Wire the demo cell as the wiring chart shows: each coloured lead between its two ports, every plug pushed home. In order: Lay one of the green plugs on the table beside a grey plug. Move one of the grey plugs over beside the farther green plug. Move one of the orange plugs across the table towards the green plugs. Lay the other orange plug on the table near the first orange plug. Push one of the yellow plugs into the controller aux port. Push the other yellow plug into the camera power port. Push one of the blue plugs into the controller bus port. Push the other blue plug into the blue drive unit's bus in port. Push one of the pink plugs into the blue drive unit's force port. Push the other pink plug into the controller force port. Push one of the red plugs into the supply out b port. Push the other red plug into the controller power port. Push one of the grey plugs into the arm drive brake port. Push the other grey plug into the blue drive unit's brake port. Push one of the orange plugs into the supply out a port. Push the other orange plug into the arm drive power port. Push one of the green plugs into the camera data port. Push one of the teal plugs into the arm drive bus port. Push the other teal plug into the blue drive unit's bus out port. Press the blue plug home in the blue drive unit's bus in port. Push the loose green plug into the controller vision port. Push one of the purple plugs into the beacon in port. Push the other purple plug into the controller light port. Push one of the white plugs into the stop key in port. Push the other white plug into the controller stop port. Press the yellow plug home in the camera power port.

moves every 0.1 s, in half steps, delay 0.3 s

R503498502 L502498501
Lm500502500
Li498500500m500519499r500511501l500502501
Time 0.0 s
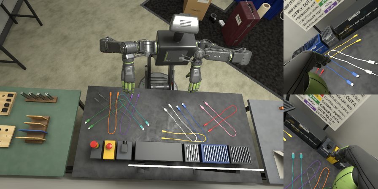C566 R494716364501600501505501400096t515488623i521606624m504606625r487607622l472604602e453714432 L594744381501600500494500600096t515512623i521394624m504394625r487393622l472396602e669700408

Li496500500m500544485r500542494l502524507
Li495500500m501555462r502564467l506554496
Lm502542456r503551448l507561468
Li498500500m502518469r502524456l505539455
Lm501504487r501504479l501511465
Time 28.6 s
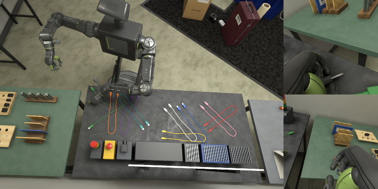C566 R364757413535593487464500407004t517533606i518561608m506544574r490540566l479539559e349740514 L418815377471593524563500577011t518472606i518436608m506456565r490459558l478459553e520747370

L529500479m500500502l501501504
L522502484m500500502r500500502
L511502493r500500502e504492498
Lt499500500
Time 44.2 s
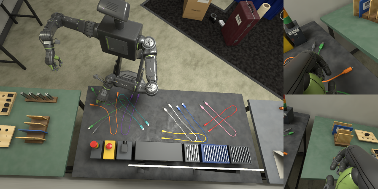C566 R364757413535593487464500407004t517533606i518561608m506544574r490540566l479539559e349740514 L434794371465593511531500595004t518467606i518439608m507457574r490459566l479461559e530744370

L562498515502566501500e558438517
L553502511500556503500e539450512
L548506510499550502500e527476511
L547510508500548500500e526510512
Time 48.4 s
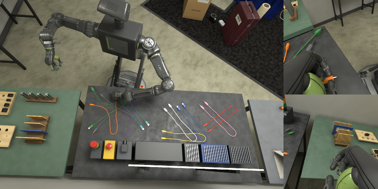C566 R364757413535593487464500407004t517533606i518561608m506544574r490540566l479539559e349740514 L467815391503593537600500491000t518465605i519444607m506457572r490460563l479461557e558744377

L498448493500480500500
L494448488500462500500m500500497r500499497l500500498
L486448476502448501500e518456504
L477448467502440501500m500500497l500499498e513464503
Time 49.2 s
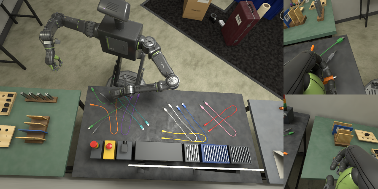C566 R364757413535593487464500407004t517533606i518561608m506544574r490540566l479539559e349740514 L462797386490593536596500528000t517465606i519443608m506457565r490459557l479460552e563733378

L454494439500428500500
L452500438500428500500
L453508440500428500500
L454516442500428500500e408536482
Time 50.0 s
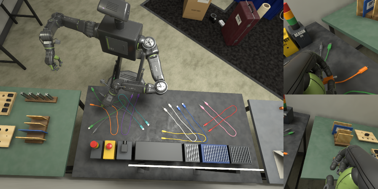C566 R364757413535593487464500407004t517533606i518561608m506544574r490540566l479539559e349740514 L442794359463593510525500597000t517465606i519444608m506456563r490458556l478459551e542745371

L490556487500450500500e431540517
L496552495498464499500e451534518
L500544497498482499500e469526514
L502540501500494500500e487520510
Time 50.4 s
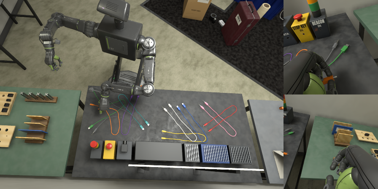C566 R364757413535593487464500407004t517533606i518561608m506544574r490540566l479539559e349740514 L434803349463593491476499597000t517465606i519443608m506456563r490458556l478459551e522753372

L503524500
L503508502
hold
hold
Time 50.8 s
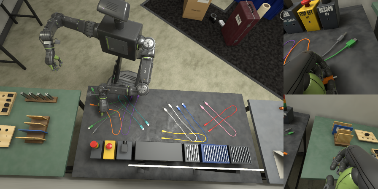C566 R364757413535593487464500407004t517533606i518561608m506544574r490540566l479539559e349740514 L433814348466593485460500592000t517465606i519443608m506456563r490458556l478459551e515759375

Lt501493497i502508496m500499499r500499500l500499500
Lt500497499i500503499
Lt500501500i500499500m500501500r500501500l500501500
Lt500503501i499497500m500501501r500501500l500501500
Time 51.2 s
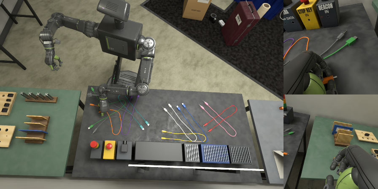C566 R364757413535593487464500407004t517533606i518561608m506544574r490540566l479539559e349740514 L433815348465593485460500592000t517465606i519443608m506456563r490458556l478459551e515760375

Lt500505501i499495500
Lt500506500i499493499m500500504r500500503l500500502
Lt500504500m500500506r500501504l501501503
Lt500501500i500497500m500501507r500499505l501501506
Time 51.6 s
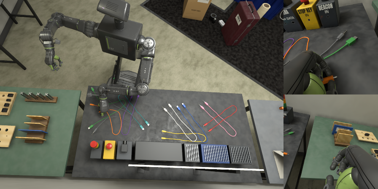C566 R364757413535593487464500407004t517533606i518561608m506544574r490540566l479539559e349740514 L433815348465593485460500592003t517466606i519442608m506456563r490459556l478459551e515760375

L502498501t500499500m500500506r500501505
Lm500500505r500501504
Lr500502503l500500502
Lr500500502l500500502
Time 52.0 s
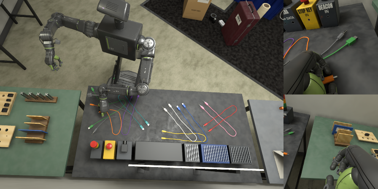C566 R364757413535593487464500407004t517533606i518561608m506544574r490540566l479539559e349740514 L434815348466593485460500592011t517472607i518435607m506456569r490459560l478460554e515760375

L502496501r500500502
L502482501
L503462500
L514438495500494500500
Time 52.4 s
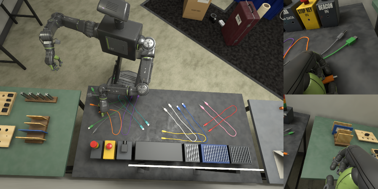C566 R364757413535593487464500407004t517533606i518561608m506544574r490540566l479539559e349740514 L433815348465593485460500592010t517471607i518435608m506456574r490460565l478460558e515760375

L529420492499486502500e515466484
L559420483498480503500e536464483
L591430472498476503500e563474488
L613452462499472504500e583480494
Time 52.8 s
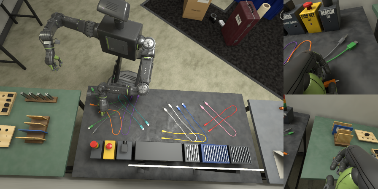C566 R364757413535593487464500407004t517533606i518561608m506544574r490540566l479539559e349740514 L434807348466593484459500591010t517471607i518435608m506456574r490460566l478460559e516757374

L624474457498470506500l501501501e592486503
L628490455496470505500e595492511
L628496455496472505500e592494518
L627500457498472503500e588492523
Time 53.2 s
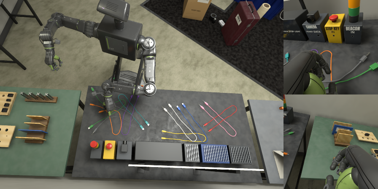C566 R364757413535593487464500407004t517533606i518561608m506544574r490540566l479539559e349740514 L448794343466592478446500584010t517471607i518435608m506456574r490460566l478460559e529751371

L627498457496470502500e583488527
L627498457495470504500e579488531
L628500455495470504500e573486534
L628500455496470502500e569484536
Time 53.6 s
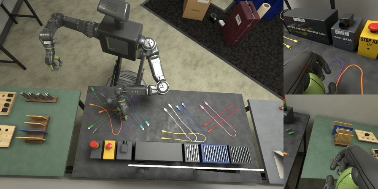C566 R364757413535593487464500407004t517533606i518561608m506544574r490540566l479539559e349740514 L479792332469590468427500568010t517471606i518435608m506456574r490460566l479461560e550749375

L630498457496470502500e561482535
L629498458493472502500
L627498457493472502500
L627500457494470501500
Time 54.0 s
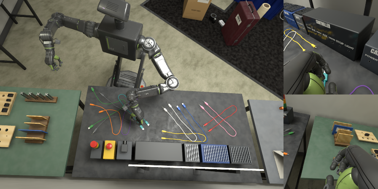C566 R364757413535593487464500407004t517533606i518561608m506544574r490540566l479539559e349740514 L507792321476588459413500550010t517471606i518435608m506456574r490460566l479461560e566746382

L624502457496470502500e528486522
L618508460494472501500e522486517
L611514462494474501500
L585530472497482500500
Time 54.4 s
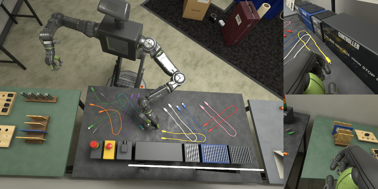C566 R364757413535593487464500407004t517533606i518561608m506544574r490540566l479539559e349740514 L535792312485586451405500530010t517471606i518435608m506456574r490460566l479461560e577743390

L555540485
L525530494498498499500
L508512499
hold
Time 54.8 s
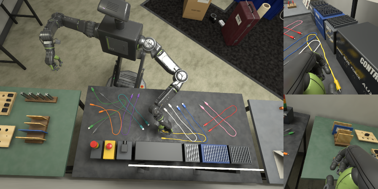C566 R364757413535593487464500407004t517533606i518561608m506544574r490540566l479539559e349740514 L558796303493584446401500513010t517471606i518435608m506456574r490460566l479461560e580742392

hold
hold
hold
L499498502
